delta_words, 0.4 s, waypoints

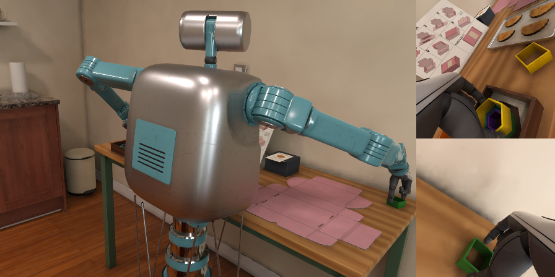R 734 532 1140, 0 100 0, 88 0 47, 38, tips 15 11 124, 15 83 126, 7 44 74. L -264 508 1513, 0 100 0, -96 0 -26, 33, tips 15 -14 124, 15 -79 125, 6 -45 63. Base. Camera 562, 1 28 96, 100 -4 0

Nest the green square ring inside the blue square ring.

R left 1 down 8 near 1 close 1t500499500i500501500m500500500 L down 10 close 15t499486498i501514498 B500500500
